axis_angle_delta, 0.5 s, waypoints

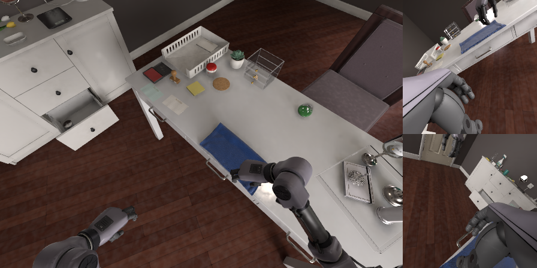R 318 -231 845, 0 0 -100, 63 78 0, 48, tips 15 15 124, 23 79 125, 5 78 125, -11 40 66, -27 38 60. L 322 217 848, 0 0 -100, -60 80 0, 40, tips 15 -19 124, 23 -74 125, 5 -74 126, -11 -40 66, -27 -38 59. Base. Head -20 62. Camera 221 -22 1544, 44 -16 -88, -34 -94 0

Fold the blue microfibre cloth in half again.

right position: 1.7 -8.7 -1.7; rotation: 0.03 -0.05 -1.00 28.4; gripper: 5.0; thumb: 0.0 -0.1 0.0; index: 0.0 0.1 0.0; middle: 0.0 0.1 0.0; ring: 0.0 0.1 0.0; little: 0.0 0.0 0.0
left position: 0.0 -0.1 0.0; gripper: 4.0; thumb: 0.0 0.0 0.0; index: 0.0 -0.1 0.0; middle: 0.0 -0.1 0.0; ring: 0.0 0.0 -0.1; little: 0.1 0.1 0.0
base: 0.0 0.0 0.0
head: -0.1 -0.1
